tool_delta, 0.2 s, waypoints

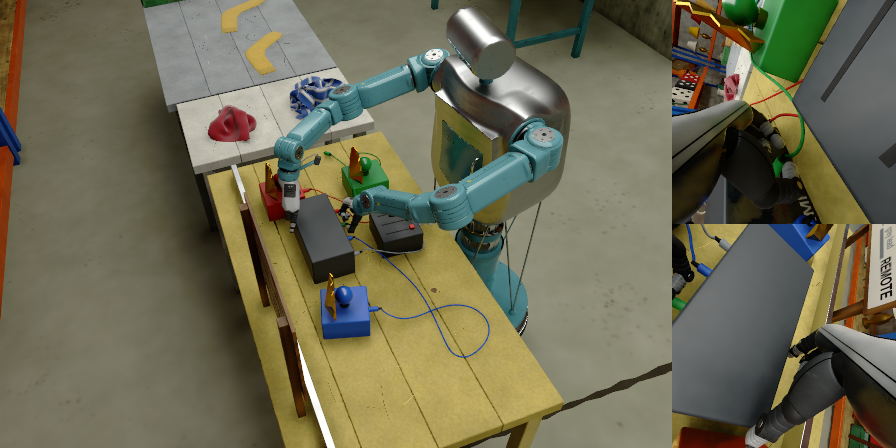R -205 1256 1295, -13 93 34, -2 34 -94, 71, tips 15 -12 123, 15 106 124, 6 44 74. L -45 1327 1298, -37 92 -13, 32 0 -95, 12, tips 18 -28 107, 17 -66 108, 7 -43 71. Base. Camera 2159, -4 71 70, 100 6 0

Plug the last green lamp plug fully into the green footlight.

R500500500500500500501t500500500i500499500m500500500 L500500500500500500499t500500499i500500500m500500504 B500500500
